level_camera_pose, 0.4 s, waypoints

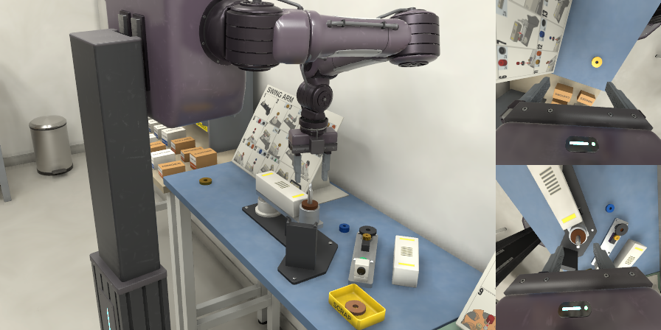R 153 572 1234, 0 100 -1, 99 0 16, 57. L -97 565 1677, 1 100 0, -70 0 -71, 110. Base. Camera 772, 0 40 92, 100 1 0
R538643558500600499599500516057 L476641669501600500430500429110 B500500500

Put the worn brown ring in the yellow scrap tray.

R538661558500600500599500516057
